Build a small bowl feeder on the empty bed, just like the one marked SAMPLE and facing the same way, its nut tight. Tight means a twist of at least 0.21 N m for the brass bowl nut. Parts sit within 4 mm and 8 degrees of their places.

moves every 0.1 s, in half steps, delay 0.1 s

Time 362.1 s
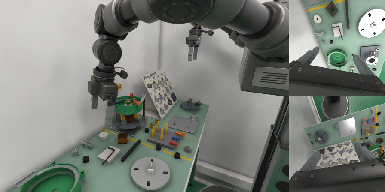C519 R571517468500600500450500414110e600444522 L463556362482598499559510420110e515473320

L489470478479512505500
L490476481483508504500
L492480485487506504500
L495486489492504503500e501484510
Le501486508
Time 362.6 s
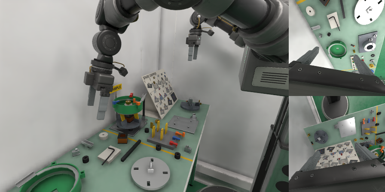C519 R571517468500600500450500414110e600444522 L460550357478597487553501415110e515467324

L500498498498500500500
hold
hold
L500500500
L500502500500500500460
L493520505500500500460
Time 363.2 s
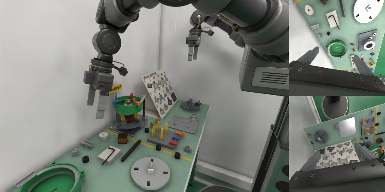C519 R571517468500600500450500414110e600444522 L460550357478597487553500415110e515466325

L485548510500500500460
L472580516500500500460
L463604521500500502460e468570540
L459618523500500502466e468590542
L459624521e472602543
